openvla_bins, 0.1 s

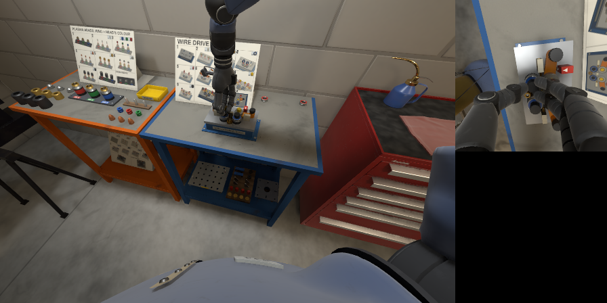R -16 -176 687, 0 64 77, 43 -70 58, 11, tips 0 -17 177, 15 15 178, -15 16 178. Base. Camera 536, 0 -63 -77

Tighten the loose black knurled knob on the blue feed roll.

128 127 129 129 152 157 17 128 128 128 128 128 128 128 128 128 128 128 128
